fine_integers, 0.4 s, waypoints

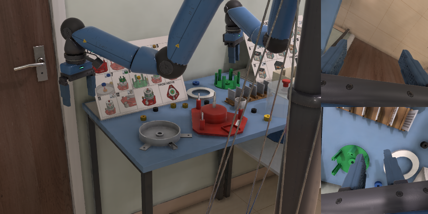R 384 -387 171, -8 -2 -100, -14 99 -1, 34. L 499 397 214, 0 0 -100, 0 100 0, 94. Base. Camera -515 1176 749, 59 -69 -42, -76 -65 -1
38390,-38743,17094,2128,-30491,178,3428,49916,39673,21387,1,-31406,1,9400,0,0,0

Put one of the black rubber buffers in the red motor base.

25374,-30678,10556,4274,-28777,591,3428,49903,39649,21408,0,-31413,-1,9400,-27,-9,5
